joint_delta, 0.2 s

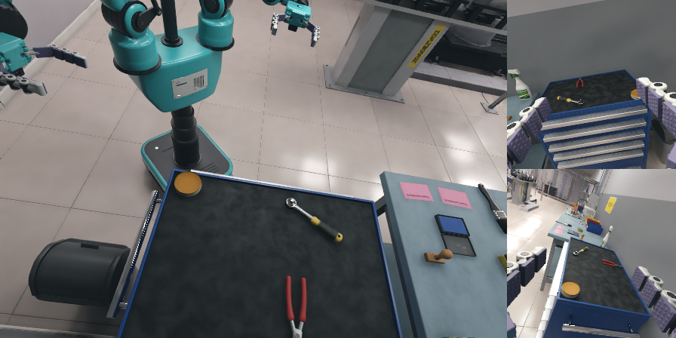R joints 73 19 138 86 111 79, 358 -437 313, 79 61 -7, 61 -77 17, 116. L joints 35 4 145 86 83 94, 455 167 307, 67 -74 -7, -74 -67 6, 116. Torso joints 255. Camera 918 -469 694, -34 46 -82, 63 76 16

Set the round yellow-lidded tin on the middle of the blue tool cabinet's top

R499499499500499501500 L501500500499501500500
